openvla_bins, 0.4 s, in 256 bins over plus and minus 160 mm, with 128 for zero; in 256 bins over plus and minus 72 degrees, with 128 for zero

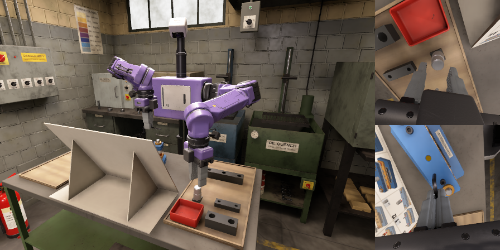R -168 3 840, 2 96 30, 44 -28 86, 5. L 34 177 642, 1 95 31, -55 -25 80, 37. Base. Camera 453, -1 -95 -30

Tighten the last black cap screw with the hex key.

152 143 136 128 113 123 0 128 128 128 128 128 128 101 128 128 128
